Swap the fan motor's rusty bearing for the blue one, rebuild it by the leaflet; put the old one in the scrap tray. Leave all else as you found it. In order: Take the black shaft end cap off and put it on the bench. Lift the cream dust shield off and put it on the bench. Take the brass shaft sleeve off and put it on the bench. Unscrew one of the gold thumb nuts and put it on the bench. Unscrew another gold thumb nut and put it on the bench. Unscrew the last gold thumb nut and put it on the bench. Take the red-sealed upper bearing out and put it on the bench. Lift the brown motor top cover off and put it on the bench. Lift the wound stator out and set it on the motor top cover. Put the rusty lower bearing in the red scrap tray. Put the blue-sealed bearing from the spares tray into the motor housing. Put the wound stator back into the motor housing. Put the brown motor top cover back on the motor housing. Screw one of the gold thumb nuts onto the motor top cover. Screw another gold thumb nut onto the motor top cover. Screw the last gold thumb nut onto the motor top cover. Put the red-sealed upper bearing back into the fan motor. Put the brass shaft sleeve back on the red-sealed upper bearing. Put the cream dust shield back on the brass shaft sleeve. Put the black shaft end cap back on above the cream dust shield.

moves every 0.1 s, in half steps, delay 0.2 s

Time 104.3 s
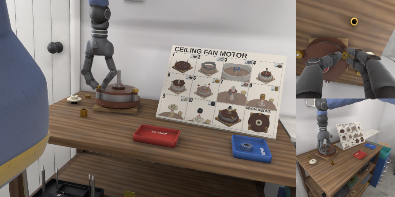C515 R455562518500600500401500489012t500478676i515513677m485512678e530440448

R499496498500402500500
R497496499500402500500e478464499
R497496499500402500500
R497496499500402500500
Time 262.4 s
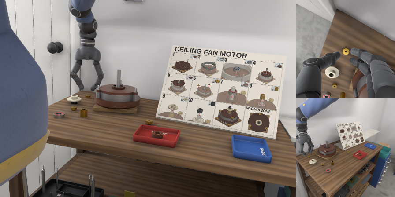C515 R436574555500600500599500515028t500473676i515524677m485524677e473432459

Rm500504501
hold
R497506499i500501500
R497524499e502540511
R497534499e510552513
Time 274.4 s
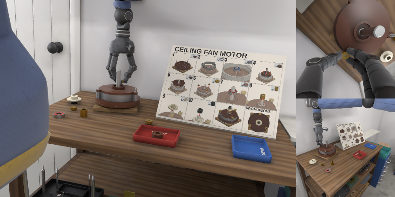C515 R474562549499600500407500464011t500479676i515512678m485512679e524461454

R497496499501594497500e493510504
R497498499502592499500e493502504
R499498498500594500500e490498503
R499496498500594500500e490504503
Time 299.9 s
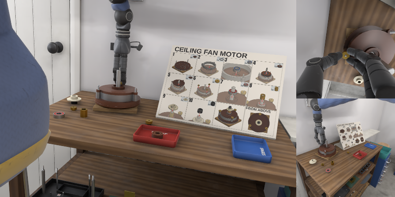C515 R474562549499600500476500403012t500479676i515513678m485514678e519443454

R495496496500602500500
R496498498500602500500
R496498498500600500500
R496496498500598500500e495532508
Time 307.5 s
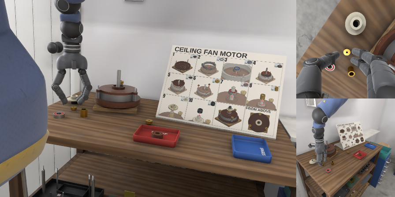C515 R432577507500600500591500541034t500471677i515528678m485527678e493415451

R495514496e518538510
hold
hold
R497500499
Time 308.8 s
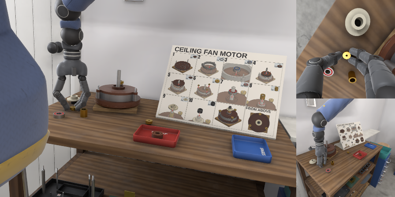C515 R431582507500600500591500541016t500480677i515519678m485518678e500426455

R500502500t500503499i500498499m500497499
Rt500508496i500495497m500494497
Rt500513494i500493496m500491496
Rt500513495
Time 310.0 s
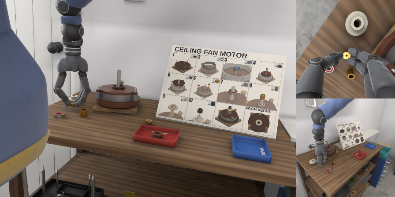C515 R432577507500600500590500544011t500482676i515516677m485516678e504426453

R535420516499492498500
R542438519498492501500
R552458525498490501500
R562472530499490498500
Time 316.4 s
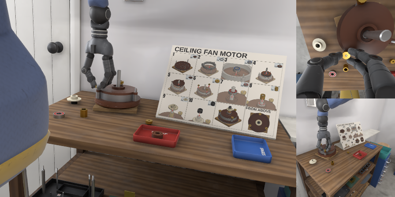C515 R454562518499600500590501456012t500481676i515515677m485514677e524427447

R501496497500600500500e515538505
R501496497499598498500
R500496496499600498500i500495498
R500496496500600500500
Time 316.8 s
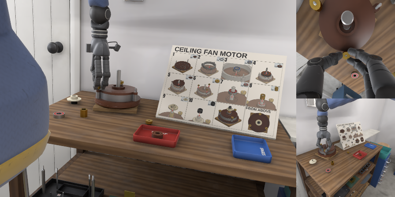C515 R454562518499600500527500404011t500481676i515515677m485514677e529437448

R501496495500600500500
R499496494499598498500e507530503
R499496494499598498500
R497496495500600500500
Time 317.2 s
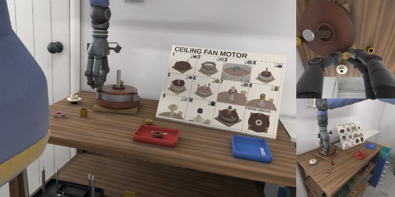C515 R455562518499600501463500407011t500481676i515515677m485514677e532443448

R499496494500600500500
R497496495498600501500e507534503
R497496495498598501500
R497496495500598500500
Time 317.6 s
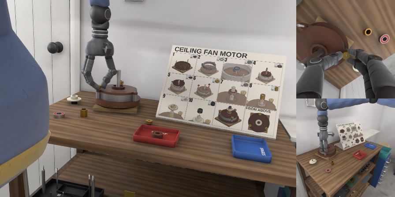C515 R455562518500600501409500458011t500481676i515515677m485514677e534450448

R495496496499596498500e498526504
R495496496500594500500e493510504
R495496496500590500500e492490502
R495496496500586500500
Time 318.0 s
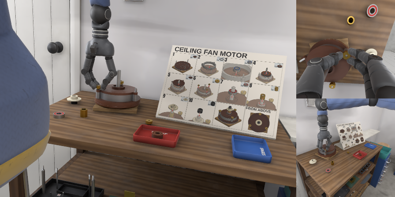C515 R455562518500600500405500530011t500481676i515516677m485515677e535456449

R495496499500582500500
R495496499498582501500e501510502
R495496499500584500500t500510496e492484502
R496496500500588500500t500505498i500498499m500497499
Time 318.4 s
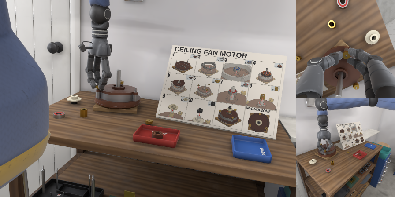C515 R455562517500600500450500586011t500482676i515516677m485515677e535456449

R496494500500590500500t500499500i500501500m500501500
R497496499500562500500t500498500i500502500m500502500e503518501
R497496499500490500500t500498500i500503500m500503500
R497496499500430500500t500497500i500504500m500504500
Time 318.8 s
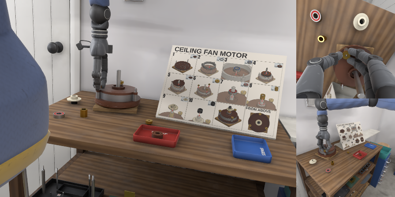C515 R455562517500600500507500600015t500479676i515517677m485516677e535457449

R497496499500408500500t500496500i500505501m500506501e495474499
R499498498500402500500t500495500i500505501m500506501
R499496498500402500500t500497500
R497496499500402500500t500499500m500503500e491474501
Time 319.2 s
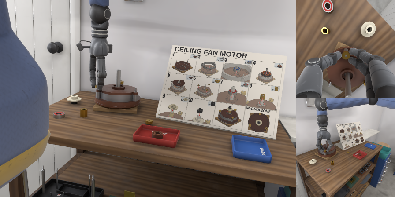C515 R455562517500600500447500585024t500475677i515522678m485521678e534452449

R497498499500402500500
R497496499500402500500i500501500
R496498498500402500500e490472499
R499498498500402500500
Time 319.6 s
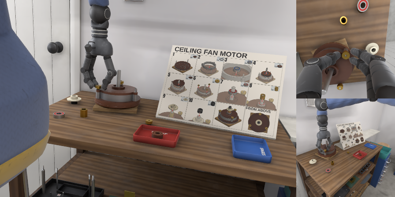C515 R455562517500600500406500534028t500473677i515523678m485524678e533447449

R497496499500404500500
R496498498501402502500e486470499
R499496498501402502500
R499496498500404500500
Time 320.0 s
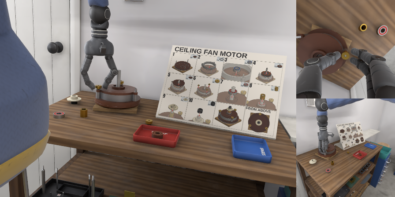C515 R455562518500600500408500461028t500474677i515524678m485524678e530440448

R499496498502402499500
R496498498500402500500e478466499
R497498499500402500500
R497496499500402500500
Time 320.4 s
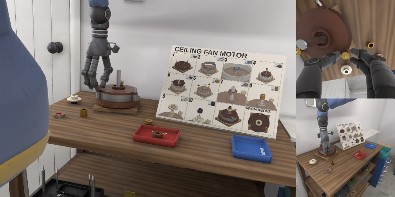C515 R455562518500600500468500405028t500474677i515524678m485524678e526430447

R499496498502402499500
R498498497500400500500e473464498
R498496497500398500500
R497496499501398502500
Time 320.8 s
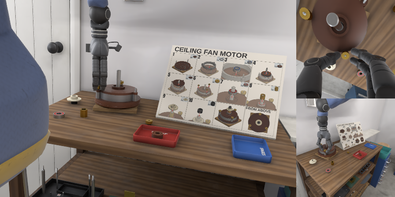C515 R455562518500600500533500406028t500474677i515524678m485524678e522424447

R497496499501398502500e467466496
R500496500500398500500
R499496498500398500500t500505500i500496500m500496500
R497498499500398500500
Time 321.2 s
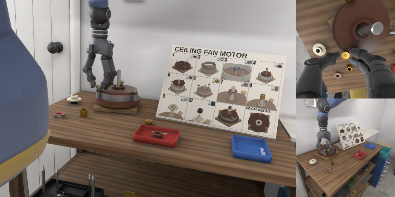C515 R455562518500600499594500466028t500474677i515524678m485524678e513413446

R497498499500396500500t500505500i500496500m500496500
R497496499500396500500t500500499i500496500m500496500e453468495
R498496497501400502500t500499500i500496500m500496500
R499496498501434502500i500496500m500496500
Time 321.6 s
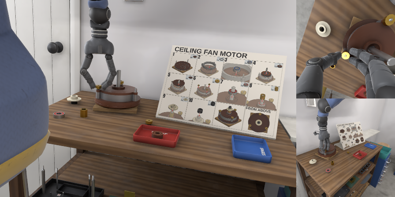C515 R454562518500600499594500534021t500477677i515520678m485520678e506407445

R499498498500478500500i500496500m500496500
R499498498i500496500m500496500
R497498499500500500500i500500501m500496500
Ri500501500m500495500
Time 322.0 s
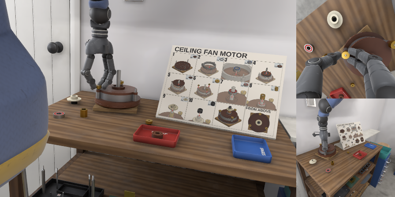C515 R455562517500600500574500567017t500476677i515516678m485515678e500402444

R496498498500506500500m500495500
R496498498500540500500t500504499i500496499m500498499
R496500498500580500500t500508498i500493498m500496498e575566516
R496500498500598500500t500511496i500490497m500492496e592586517
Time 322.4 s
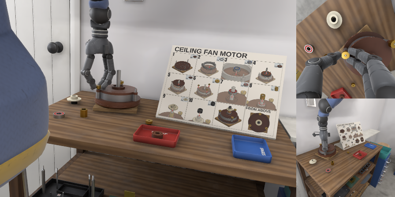C515 R455562518500600500578500563016t500476677i515517678m485513679e500402444

R501498497500604500500t500511496i500490496m500489495
R499498498499604498500
R496498498499604498500i500492497
R496498498499604498500
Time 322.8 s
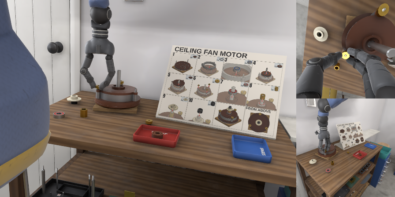C515 R455562518499600500600501495012t500479676i515513677m485513678e515415446

R497498499500602500500
R499498498500600500500
R498498497499602498500e520542507
R499498498499600498500
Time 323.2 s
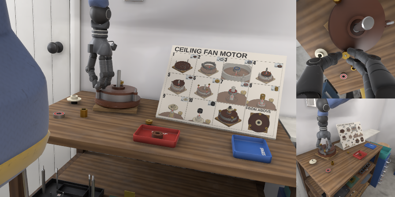C515 R455562518499600500559501419012t500479676i515513677m485513678e525427447

R499498498499592498500
R499498498500586500500e510532506
R499498498500584500500e502514503
R499498498500590500500
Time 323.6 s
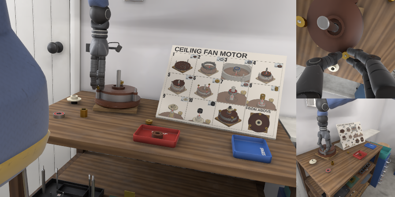C515 R455562518499600500500500400011t500479676i515513677m485513677e528433448

R499496498499596498500
R499498498499598498500e508534505
R498498497500598500500
R498496497500598500500
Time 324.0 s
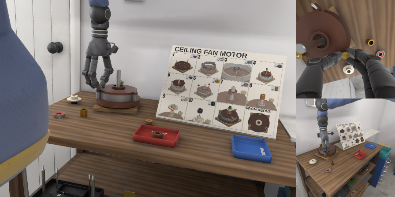C515 R455562518500600500435500424011t500479676i515513677m485513678e530438448

R498496497500598500500
R498498497500598500500e505532504
R498496497500598500500
R498496497499598498500
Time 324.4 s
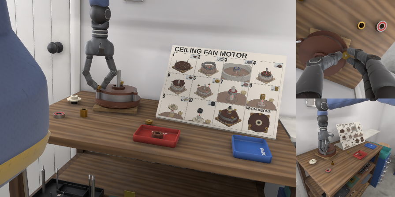C515 R455562518500600501400500499011t500479676i515513677m485513678e533447448

R498498497499596498500
R496498498500598500500e504528502
R496496498500594500500
R498496497500588500500
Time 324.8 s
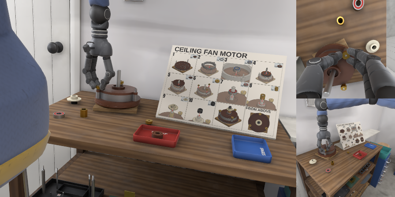C515 R455562517500600500420500560011t500480676i515513678m485513678e534452449

R498498497500584500500t500509497i500494498m500493498e503516501
R496498498500586500500t500503499i500497499m500497499e497502502
R496496498500590500500t500499500i500501500m500501500
Rt500498500i500502500m500502500e494488501
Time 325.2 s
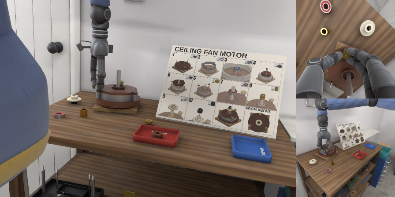C515 R455562517500600500484500599012t500480676i515514678m485514678e535456449

R497498499500478500500t500497500i500503500m500503500e485458502
R497496499500428500500t500496500i500504500m500504500
R499496498500410500500t500494500i500509500m500509500
R499498498500404500500t500498500m500507500e493476500
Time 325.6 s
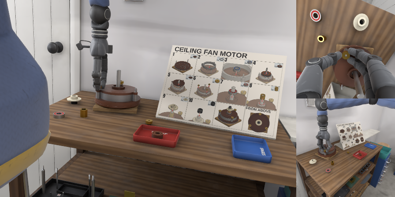C515 R455562517500600500481500598019t500476676i515517678m485517678e534451449

R497498499502402499500i500505500
R497496499502402499500e488470500
R499496498500402500500
R497494499500402500500e486468499
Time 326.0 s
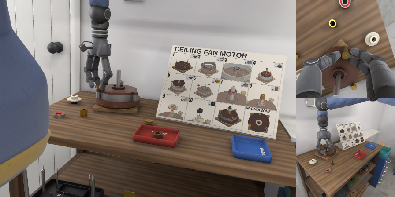C515 R455562517500600500420500560028t500474676i515524678m485524678e532444448

R496498498500402500500
R497496499500404500500
R499498498500402500500e482472501
R499498498500406500500e487480501
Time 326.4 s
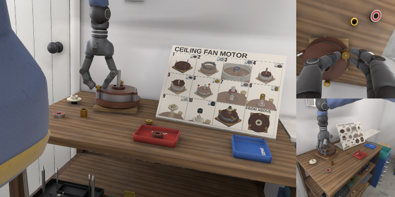C515 R455562518500600500400500498028t500474676i515524678m485524678e530439448

R497496499500412500500
R497498499500414500500
R499496498502410499500
R496496498502406499500e480470498
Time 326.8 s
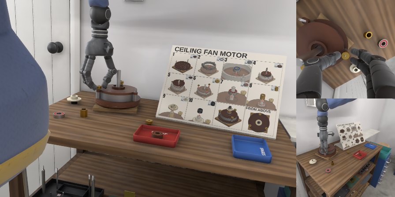C515 R455562518500600500425500434028t500474676i515524678m485524678e527433448

R497496499500404500500
R499496498500400500500e473464498
R499498498500398500500
R499498498500398500500
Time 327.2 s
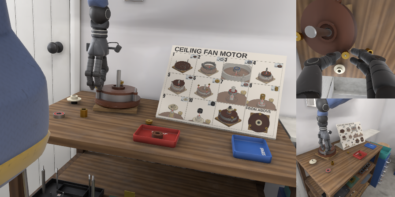C515 R455562518500600500498500400028t500474676i515524678m485524678e521423447

R499498498500398500500e468466498
R496498498500398500500
R497496499500398500500
R497496499501398502500e463466496
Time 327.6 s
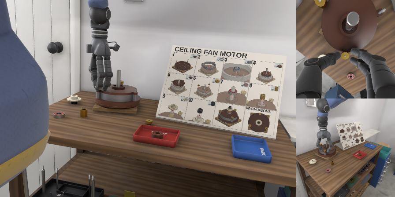C515 R455562518500600499569500428028t500474676i515524678m485524678e514415446

R497496499501398502500t500503500i500497500m500496500
R498496497500396500500t500504500i500495500m500495500
R499498498500394500500t500504500i500495500m500495500
R499496498500394500500t500504500i500495500m500494500
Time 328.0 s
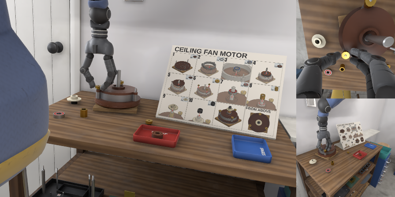C515 R455562518500600500600500499023t500476676i515522678m485522678e505406445

R499498498500396500500t500499500i500495500m500494500e449474496
R499498498500426500500i500495500m500494500
R499496498500468500500i500495500m500494500
Rt500501500i500499500m500499500
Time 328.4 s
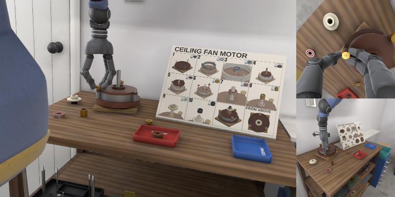C515 R454562517501600499576500565017t500477677i515517678m485515678e495400443

Rt500506498i500496498m500496498
Rt500510497i500494497m500494497
R497498499500530500500t500507498m500495498
R497498499500574500500t500507498m500495498
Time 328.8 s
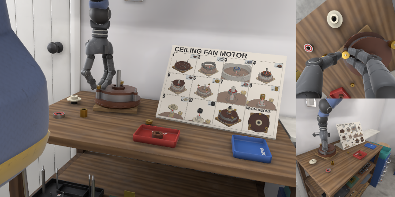C515 R455562517500600499574500567013t500479676i515515678m485513678e495399443

R497498499502598499500t500507497i500494497m500494497
R499498498502602499500t500509497i500493498m500493497e561550513
R497496499500604500500t500511496i500492497m500492497
R497498499500602500500
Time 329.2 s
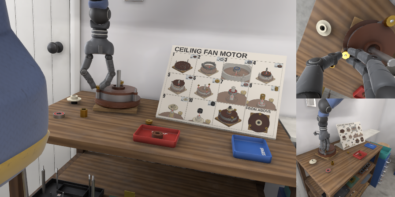C515 R455562518500600500600500508012t500479676i515514677m485513677e506407445

R497498499500602500500t500512496i500492497m500492497
R497496499500602500500e530540508
R499498498499602498500
R499498498499602498500
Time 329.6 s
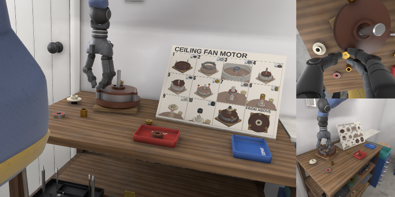C515 R454562518499600500582501442011t500479676i515514677m485512678e514414446

R499498498500602500500
R499498498500600500500e523542507
R499498498500600500500
R499498498499598498500
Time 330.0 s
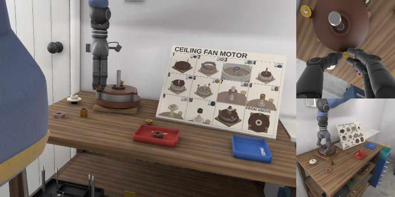C515 R455562518499600500518500402011t500479676i515514677m485512678e522423447

R499498498499596498500
R498498497500598500500e517542506
R500498496500598500500
R498498497500598500500e509536507
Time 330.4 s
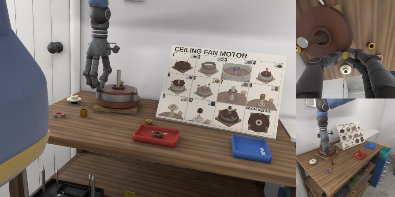C515 R455562518500600500446500416011t500480676i515514677m485513678e527431448

R498498497499598498500
R498496497500596500500
R498498497500598500500
R498498497498598501500e508536505
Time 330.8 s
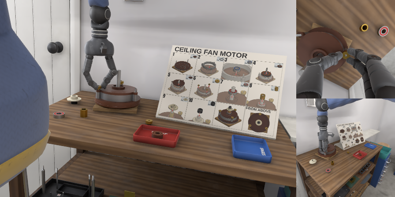C515 R455562518500600501403500476011t500480676i515514677m485513678e530439448

R496498498498596501500
R496498498500598500500
R496498498499596498500e500530504
R496498498499596498500
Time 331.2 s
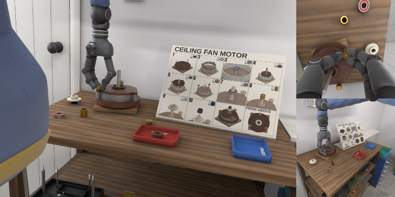C515 R455562518500600500418499557011t500480676i515514678m485513678e534449448

R496498498500598500500t500510496i500492497
R496498498500598500500t500505498i500496499m500495498e504528502
R497498499500594500500t500499500i500501500m500501500
R497498499500570500500t500498500i500502500m500502500
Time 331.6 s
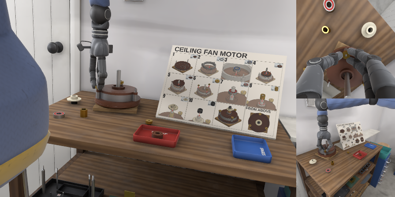C515 R455562517500600500479500598011t500480676i515515678m485513678e535454449

R496498498500498500500t500498500i500503500m500503500
R497498499502434499500t500497500i500504500m500504500
R497496499502408499500t500494500i500508500m500510500e489472502
R496496498500402500500
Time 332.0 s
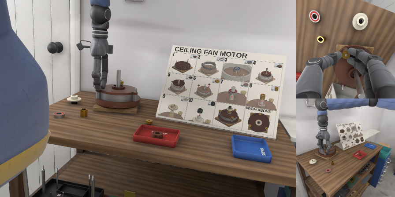C515 R455562517500600500493500600017t500477676i515517678m485516678e535456449

R496496498500402500500t500498500m500506500
R499498498500400500500t500501500e493476500
R499498498500402500500
R500496500500404500500
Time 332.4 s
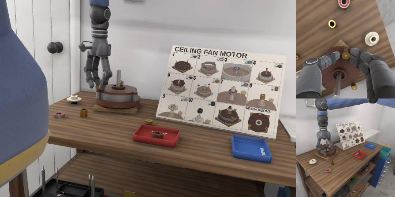C515 R455562517500600500420500561029t500473676i515524678m485524678e534449449

R497496499500404500500e488472500
R497498499502402499500
R496496498502402499500e484468500
R496498498500402500500
